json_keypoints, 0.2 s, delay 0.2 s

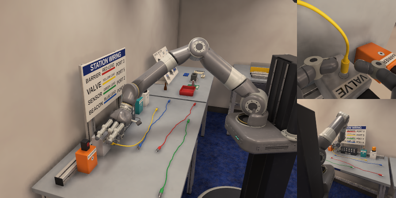R 774 54 61, 39 53 -76, 27 72 64, 25, tips 0 -25 158, 30 115 165, 0 23 160, -30 113 167. Base. Camera 694 1021 699, -9 -92 -39, -100 10 1
{"arm": {"points": [727.3, -9.0, 152.0, 767.7, 38.5, 47.1, 779.8, 70.4, 75.6], "thumb": [0.0, -25.3, 157.8], "index": [30.3, 114.6, 165.1], "middle": [0.0, 22.5, 159.7], "ring": [-30.3, 112.6, 166.6]}, "base": [0.0, 0.0, 0.000]}

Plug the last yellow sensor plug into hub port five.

{"arm": {"points": [711.8, -16.5, 175.8, 752.3, 30.1, 70.4, 765.0, 62.9, 99.8], "thumb": [0.0, -25.9, 158.0], "index": [30.3, 123.7, 157.0], "middle": [0.0, 23.5, 159.7], "ring": [-30.3, 123.6, 157.6]}, "base": [0.1, 0.0, 0.000]}
